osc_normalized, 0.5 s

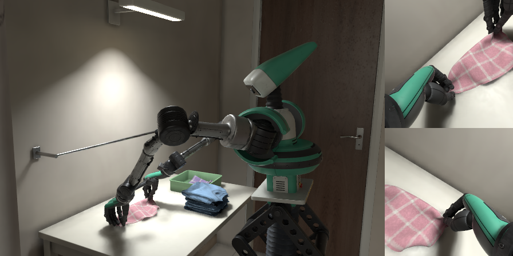R 563 51 864, 12 15 -98, 99 -5 11, 0, tips 16 41 124, 22 51 126, 7 50 126, -12 47 122, -28 49 109. L 549 273 836, 1 -13 -99, -95 32 -5, 5, tips 15 -35 125, 21 -54 126, 4 -56 125, -12 -56 122, -28 -58 109. Base. Camera -242 1321 1414, 42 -90 -15, -91 -42 1

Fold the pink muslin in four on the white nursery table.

[0.000, 0.000, 0.000, 0.000, 0.000, 0.000, 1.00, 0.000, 0.000, 0.000, 0.000, 0.000, 0.000, 0.000, 0.000, 0.000, 0.000, 0.000, 0.000, 0.000, 0.000, 0.000, 0.000, 0.000, 0.000, 0.000, 0.000, 0.000, 1.00, 0.003, -0.068, -0.013, -0.004, 0.045, -0.013, 0.000, 0.022, -0.008, 0.000, 0.040, 0.001, -0.001, 0.045, 0.001, 0.000, 0.000, 0.000]
